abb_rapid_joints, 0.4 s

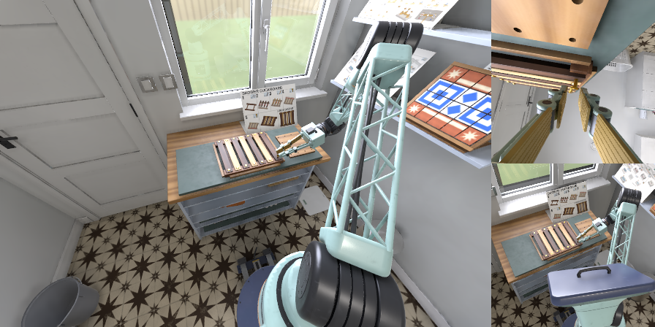R joints 41 61 94 44 85 17, 650 -233 89, -1 93 -37, -100 -2 -2, 24. Torso joints 160. Camera 55 185 749, 64 -21 -74, -32 -95 0
MoveAbsJ [41.3,61.0,94.1,44.0,85.5,16.8], vmax, fine, tool0;
g_MoveTo 23.9;
Set_torso [159.9];

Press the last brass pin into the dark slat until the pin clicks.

MoveAbsJ [40.4,60.9,92.6,44.6,86.6,18.2], vmax, fine, tool0;
